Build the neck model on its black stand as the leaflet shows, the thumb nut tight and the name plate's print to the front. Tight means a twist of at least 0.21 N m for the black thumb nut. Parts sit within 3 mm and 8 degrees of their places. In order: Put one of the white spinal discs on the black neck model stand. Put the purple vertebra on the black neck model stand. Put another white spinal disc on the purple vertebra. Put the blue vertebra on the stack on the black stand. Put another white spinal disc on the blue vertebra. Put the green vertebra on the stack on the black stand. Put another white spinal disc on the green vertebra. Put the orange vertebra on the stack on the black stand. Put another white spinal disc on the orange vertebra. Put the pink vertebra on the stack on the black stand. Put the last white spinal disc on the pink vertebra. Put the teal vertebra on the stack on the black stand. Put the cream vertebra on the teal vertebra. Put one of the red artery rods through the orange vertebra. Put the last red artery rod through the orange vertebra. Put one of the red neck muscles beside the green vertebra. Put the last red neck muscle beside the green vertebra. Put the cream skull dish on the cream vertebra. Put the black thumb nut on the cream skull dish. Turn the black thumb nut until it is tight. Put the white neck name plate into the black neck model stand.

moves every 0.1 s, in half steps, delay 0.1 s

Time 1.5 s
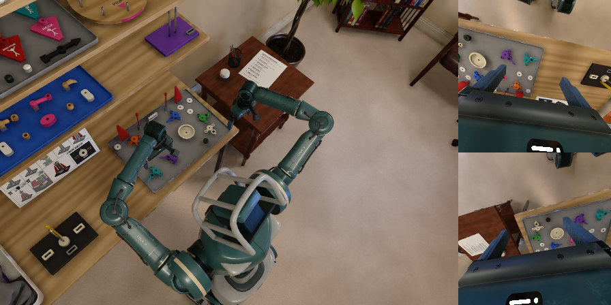C561 R560811456500600499430499429110e627751422 L477812403501600501430502428110e451773336

hold
R509500496500508500500 L498502494500492500500
R527502489500518500500 L497506485500478500500
R551502483500536500500 L494512473500458500500
R573504475500554500500 L492518462500438500500
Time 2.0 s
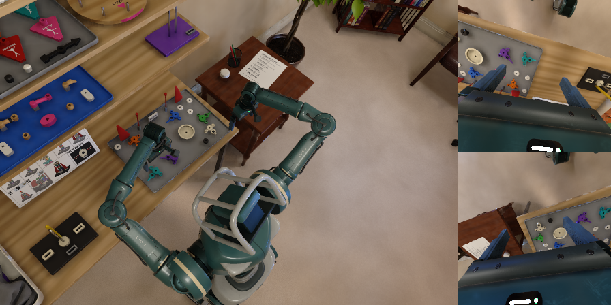C561 R565811454499600499421499439110e633752419 L476813400501600501443501418110e449773333

R586512471500564500500e566512436 L491520455500428500500
R591520470500568500500e558498422 L489520452500424500500
R593526473499570498500 L489520452500422500500
R591532477499572498500 L489520452500422500500
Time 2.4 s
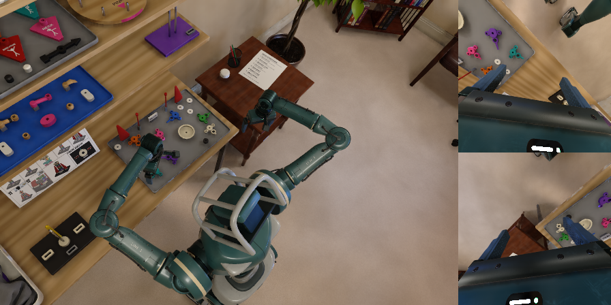C561 R584815449498600499401498484110e646753403 L475817390499600502495502400110e443773324

R584540482499572498500 L489522452499422498500
R578546484499570498500e526504442 L489522452499422498500
R572554488502568499500e531524457 L491522451500422500500e485496452
R569562492502568499500e526524463 L491520451500424500500e486492451
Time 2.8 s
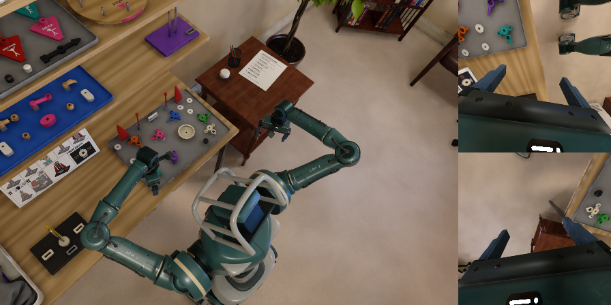C561 R601825446498600500407498535110e652754390 L474822380499600501550502413110e439773314

R566568494499568498500e511506473 L489522452500422500500
R560572496499568498500 L486524451500422500500
R548564499502556499500 L488522453500422500500
R534548501502540499500 L489520452499422498500
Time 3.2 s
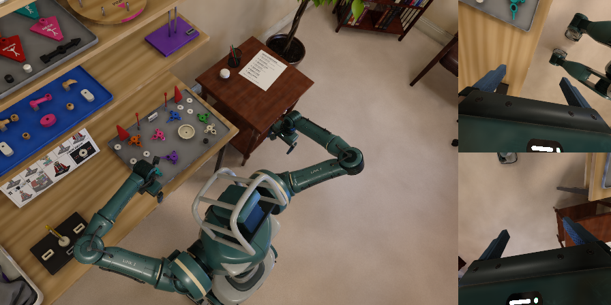C561 R615840445498600500433499575110e653755386 L472827371498600501589502455110e436773303

R521528503500524500500 L489520452499422498500
R508512502 L489520452500424500500
L489522452498422501500e496498452
L491522451500422500500
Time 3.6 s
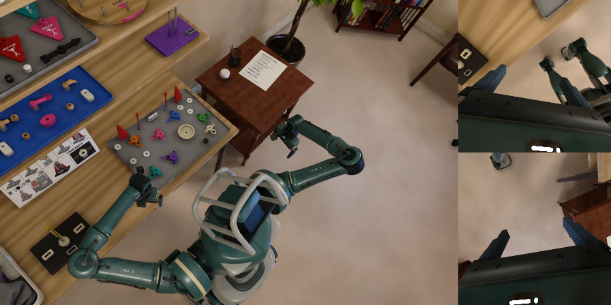C561 R617844445498600501442499581110e653755387 L469832361498600500599502511110e434774293

L489522452500422500500
L489524452499422498500
L490522453499424498500
L490520453500426500500
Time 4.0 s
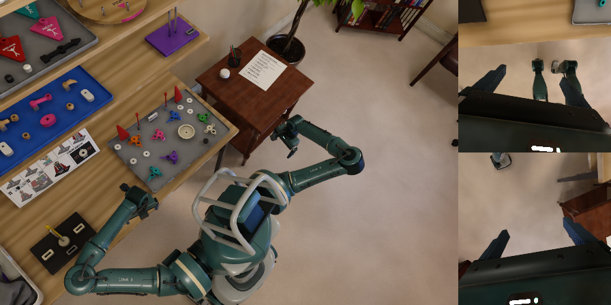C561 R617844445498600501442499581110e653755387 L466836352500600499578501563110e434776282

L489518459498436501500e504506456
L493514468498452501500
L496506483500472500500
L498502494500488500500
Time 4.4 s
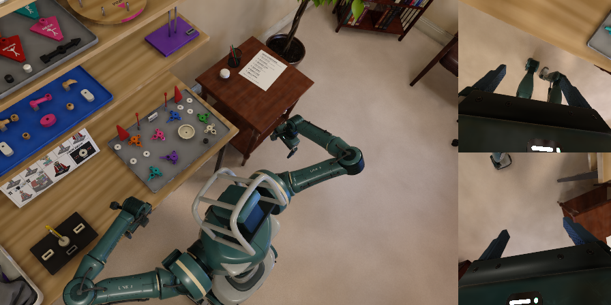C561 R617844445498600501442499581110e653755387 L464839345499600499551501586110e435777275

hold
hold
R500498500 L500498500
R500488500e500488500 L500488500e500486500
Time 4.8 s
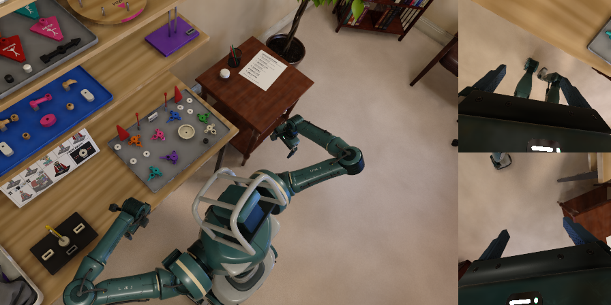C561 R617843445499600501442499581110e653755387 L464839345499600499549502587110e435778274

R500472500e500470500 L500472500e500470500
R500458500e500458500 L500460500e500458500
R500458500e501456502 L500458500e500458500
R500466500e499464503 L500466500e498464501
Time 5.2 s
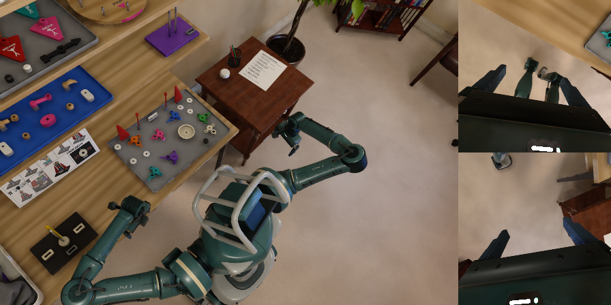C561 R617836445499600501442499581110e653747386 L464832345499600499549501587110e435770274

R500484500 L500482500e500480500
hold
hold
R500498500
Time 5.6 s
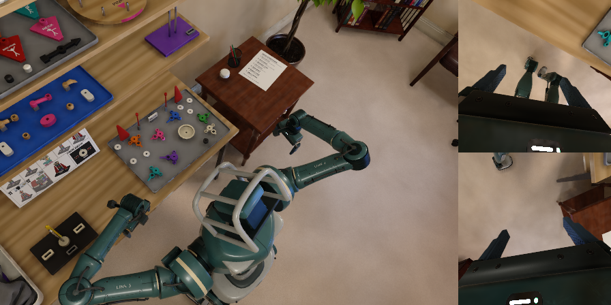C561 R617834445499600501442499581110e653745387 L464829345499600499549502587110e435768274

hold
hold
B501498499
B504494497
B509490495
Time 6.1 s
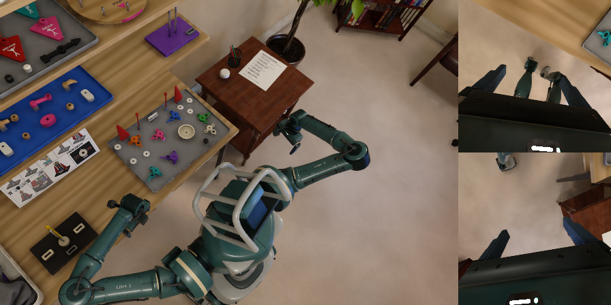C561 R618833445499600501442499581110e654745387 L464829345499600499549501587110e435767276

B513485493
B516480491
B519476489
B521473487
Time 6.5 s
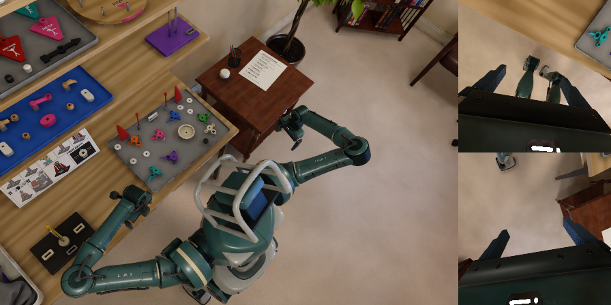C561 R621833453499600501444499583110e656745395 L465829357499600499551501586110e435767289

B524469485
B526466484
B528464483
B529463482
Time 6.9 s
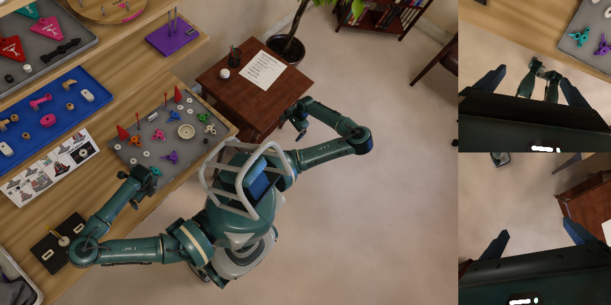C561 R629833467499600501447499585110e662745408 L469829378499600499555501584110e435767313

L500500500 B530462482
B530462481
B530462481
B530462482
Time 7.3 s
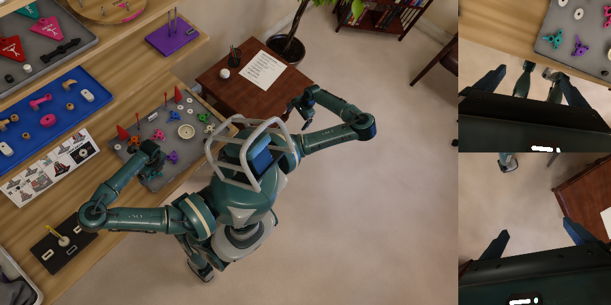C561 R640833484499600501452499588110e669745423 L474829404499600499559502580110e437767340

B528464483
B526466484
B524469485
B523472487
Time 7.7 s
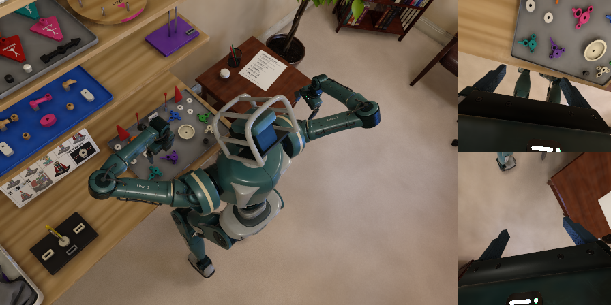C561 R650834499499600501457499590110e675745436 L481829427499600499563502577110e441767365

B520476488
B516480490
B512484492
B509488495
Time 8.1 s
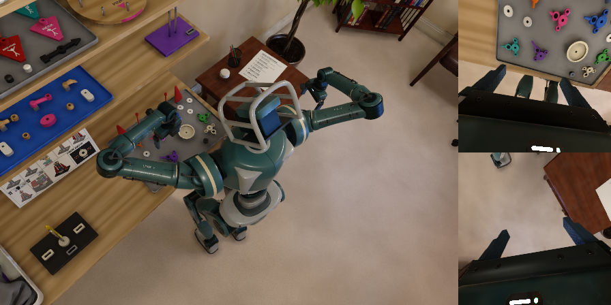C561 R657834508499600501460499592110e680745444 L486829442499600499566502575110e443767380

B506493497
hold
hold
hold
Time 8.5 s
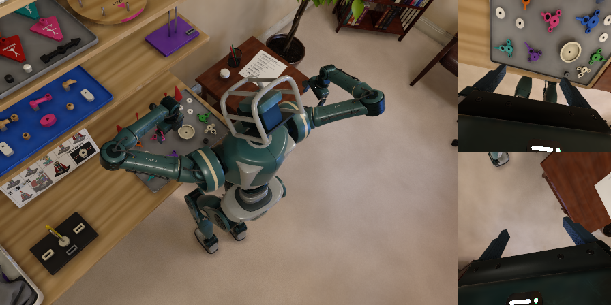C561 R659834511499600501460499592110e681745446 L487829446499600499566502575110e444767383

hold
hold
E504500
E523500
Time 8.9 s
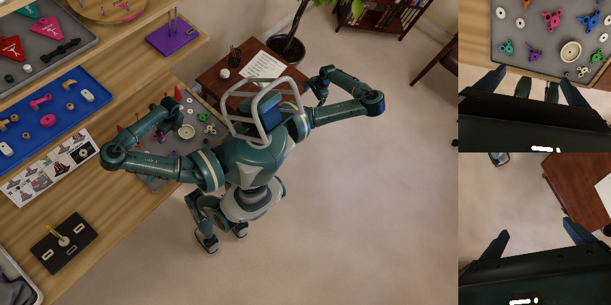C561 R659833510499600501460499592110e681745445 L487829446499600499566501575110e444767383

E555501
E589502
E614502
E622502
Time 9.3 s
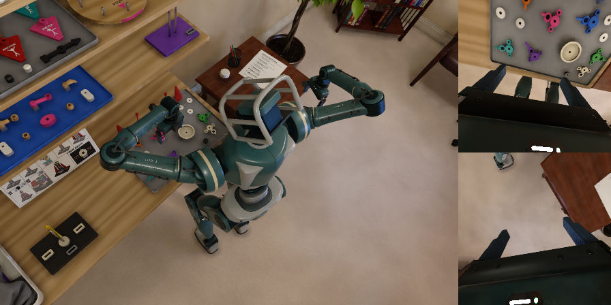C561 R659833510499600501460499592110e681745446 L487829446499600499566501575110e444767383

E612502
E584501
hold
hold
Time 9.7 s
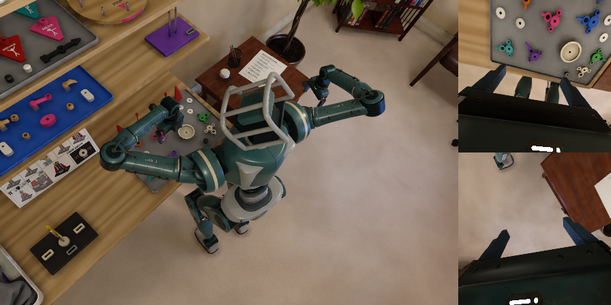C561 R659833510499600501460499592110e681745446 L487829446499600499566501575110e444767383

hold
hold
hold
hold
hold
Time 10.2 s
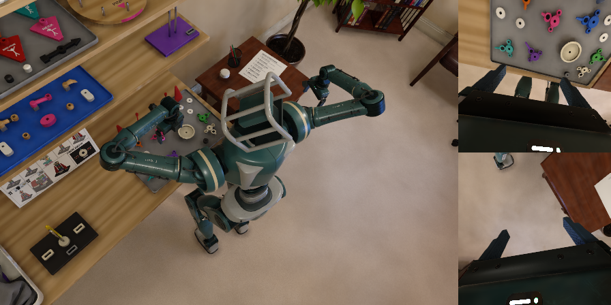C561 R659833510499600501460499592110e681745446 L487829446499600499566501575110e444767383

L506504524504500504497
L512510553507500510489
L516516587511500515500
L520520613517500519493
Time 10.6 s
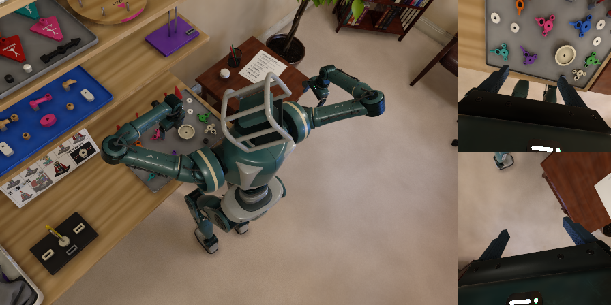C561 R659833510499600501460499592110e681745446 L489831456493600503566502575099e445766394

L525522627520500521500
L527520630520500523492e549490621
L528520634522500522500e559494616
L526520632522502522492e564504606
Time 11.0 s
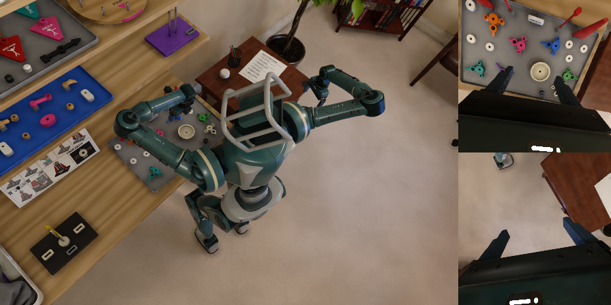C561 R659833510499600501460499592110e681745445 L495836483477596517566502575084e455764420

L523520631522502522500e569510597
L521518631522500522492
L518516633520500521500
L512514632517500519491
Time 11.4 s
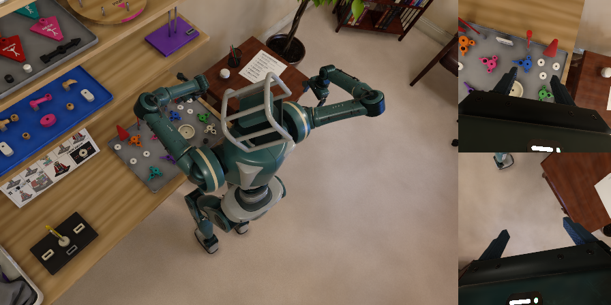C561 R659833510499600501460499592110e681745445 L499839508464589529566502575068e467766436

L497516631513500513500
L487524619506502506489
L494564577491502489500
L508604529478500472492
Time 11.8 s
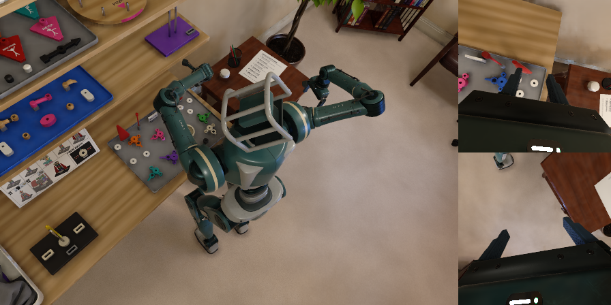C561 R659833510499600501460499592110e681745445 L499844533459585534566502575048e483775449

L522626494471500464500
L526624476474502468500
L522600478480502477500
L513566489489500487500
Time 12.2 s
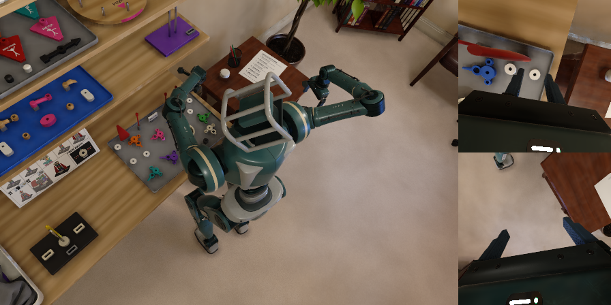C561 R659833510499600501460499592110e681745445 L504872532482597514567502574042e491797453

L506534496
L502512498500500500503
hold
hold
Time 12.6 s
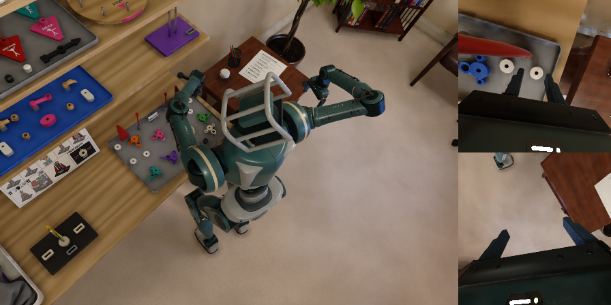C561 R659833510499600501460499592110e681745445 L505876531483598513567502574045e493800453

L498498500500500500495
hold
L500500500
hold
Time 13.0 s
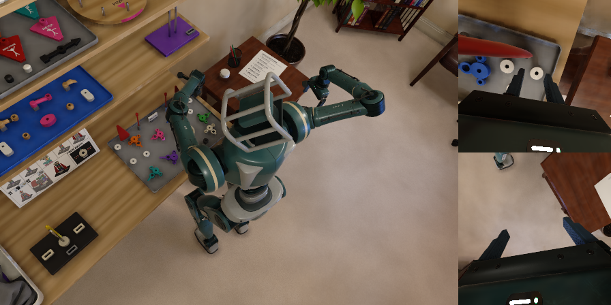C561 R659833510499600501460499592110e681745445 L505876531483598513567502574040e493799453

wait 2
L504518504
L509536509
L509544507
L502538504
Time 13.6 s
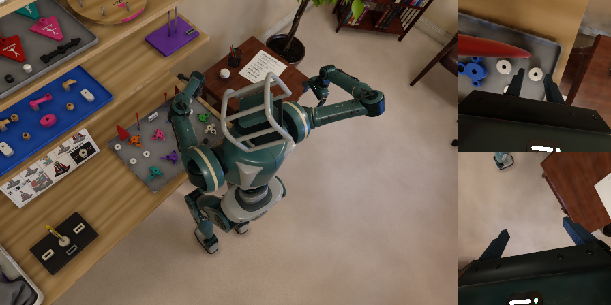C561 R659833510499600501460499592110e681745445 L506881532484598513567502574040e499804454

L500524500
hold
hold
L500506500500500500460
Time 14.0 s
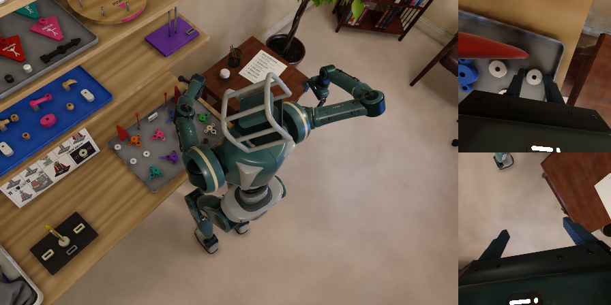C561 R659833510499600501460499592110e681745445 L506884533483598513567502574040e500806454

hold
hold
hold
L500502498
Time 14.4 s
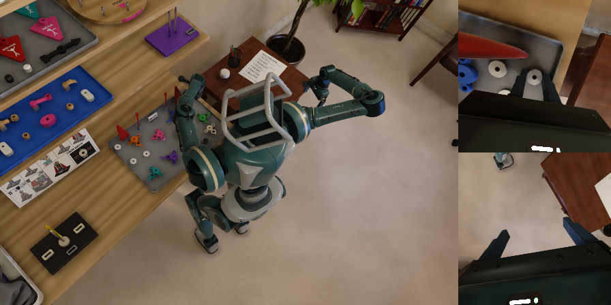C561 R659833510499600501460499592110e681745445 L506884533483598513567502574030e500806454

L500484496
L495460490
L482440471
L468436448
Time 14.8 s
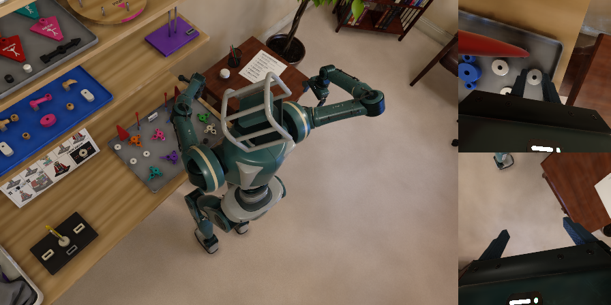C561 R659834510499600501460499592110e681745445 L505879531483598513567502574030e491800452

L454444425
L443458406e391444440
L436468392
L434470388
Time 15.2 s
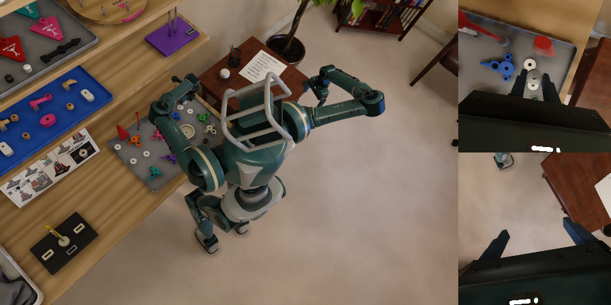C561 R659833510499600501460499592110e681744446 L495868514483598514567501574030e468788440

L434470388
L434468388
L434470388
L434472390
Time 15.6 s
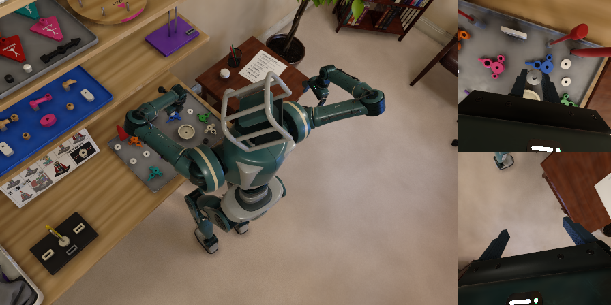C561 R659834510499600501460499592110e681744446 L481861491483598514567501574030e451781418

L432472393e456476385
L432472391e465476376
L432472391
L432472391
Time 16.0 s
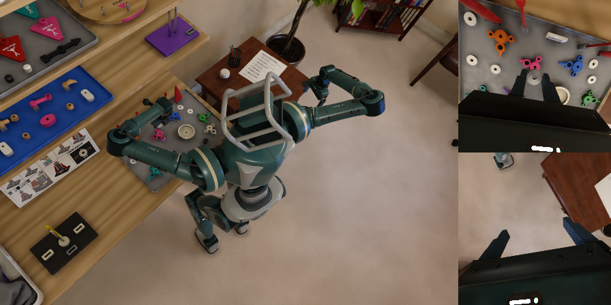C561 R659834510499600501460499592110e681745446 L469856471483598514567501574030e444777398

L430472389
L432470389
L434470388
L434472390
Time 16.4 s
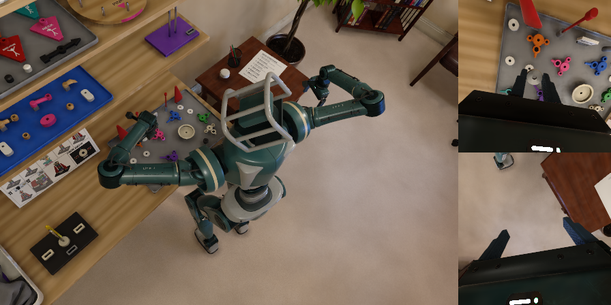C561 R659833510499600501460499592110e681745445 L453849445483598514567501574030e445780360

L434472388
L434470390
L432470391
L432472393e564548421
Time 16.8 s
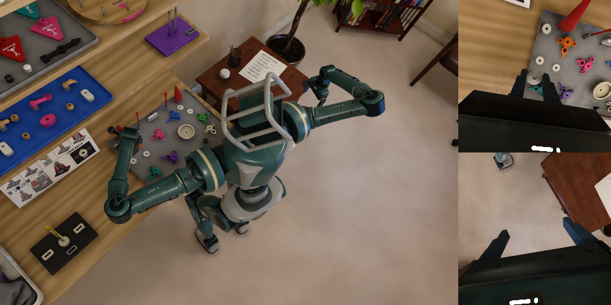C561 R659833510499600501460499592110e681745445 L440843424483598514567501574030e454787340

L430472391
L432472393
L434472390
L434472390e536520473
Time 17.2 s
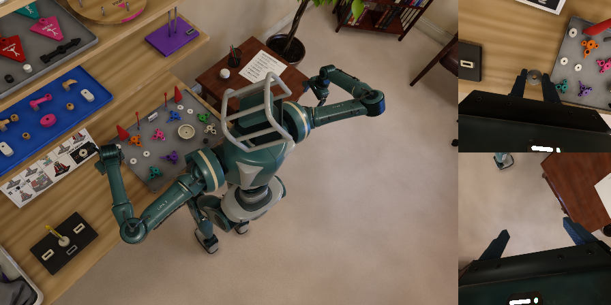C561 R659833510499600501460499592110e681745446 L424836398484598514567501574030e469797323

L434472390e529522482
L432470393e515512491
L430472393e506498496
L430478391e498494500
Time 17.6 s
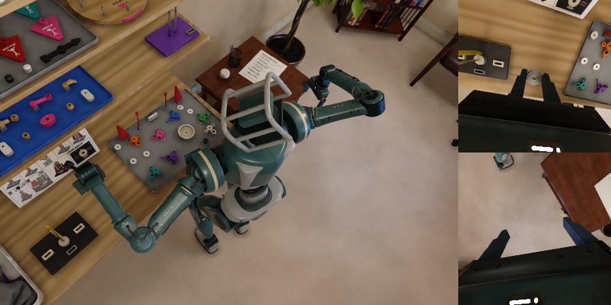C561 R659833510499600501460499592110e681745445 L410830375484598514567501574030e474799320

L428484391e488494507
L426490391e481486511
L424496395e469478518
L422502397e460476527
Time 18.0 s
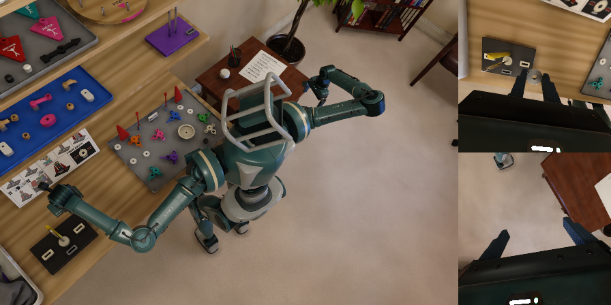C561 R659833510499600501460499592110e681744446 L395827352484598514567500574030e470797322

L434506415
L451508437
L469506462
hold
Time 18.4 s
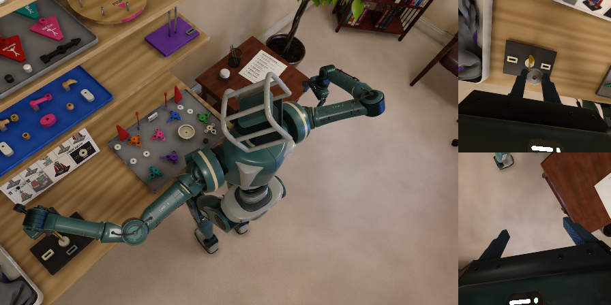C561 R659833510499600501460499592110e681745446 L384829337484598514567500574030e465793326

L496500498
hold
hold
hold
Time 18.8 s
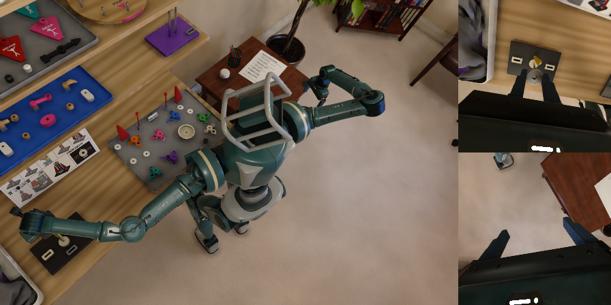C561 R659833510499600501460499592110e681745445 L382829335483598513567502574030e464792327

L500498502
L504496506
L509496507
hold
L502502502500500498500
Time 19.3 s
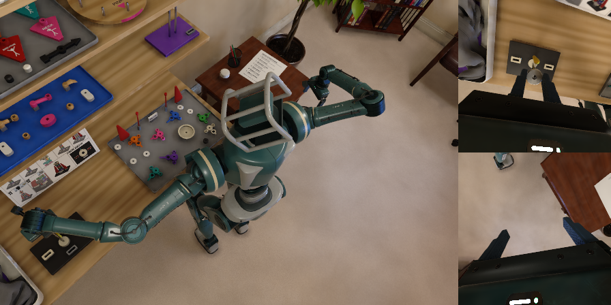C561 R659833510499600501460499592110e681745446 L383828336483598513567502574030e465793327

L500506500
L500510500
L500512500
L500512500
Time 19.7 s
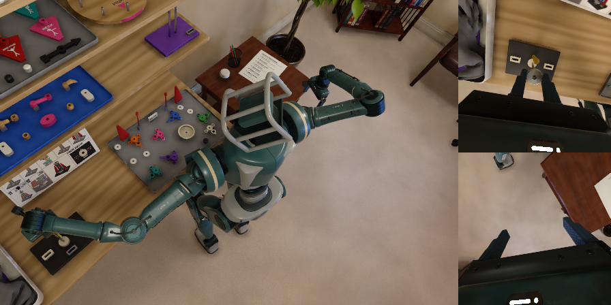C561 R659833510499600501460499592110e681745446 L383830336484598513567501574030e465793327

L500510500
L498500500
L498494500
hold
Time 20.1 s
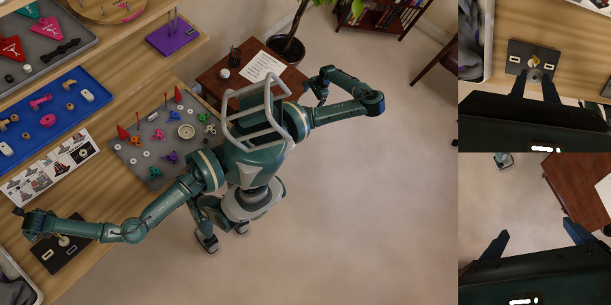C561 R659833510499600501460499592110e681745446 L383831336484598513567501574030e465793326

hold
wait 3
L500498500
L500498502
hold
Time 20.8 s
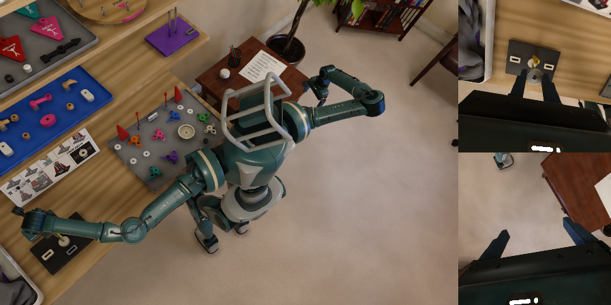C561 R659833510499600501460499592110e681745445 L383830336484598513567501574030e465793327

L502504500
L502508500
L500510500
L500500500
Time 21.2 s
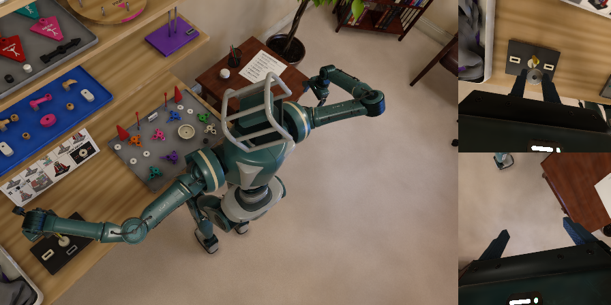C561 R659834510499600501460499592110e681745446 L383830336483598513567502574030e465793326

hold
hold
hold
hold
hold
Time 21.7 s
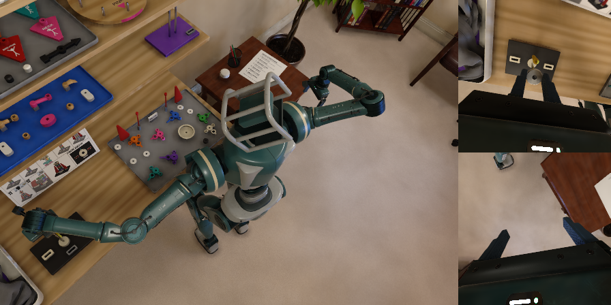C561 R659833510499600501460499592110e681745446 L383830336484598513567501574030e465793326

L506492494
L511486489
L517486485
L519490483
L513496489
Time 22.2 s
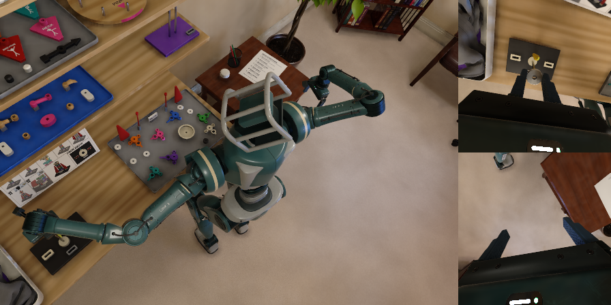C561 R659833510499600501460499592110e681745445 L386828334484598513567501574030e466793325

L504500496
hold
L500500500
hold
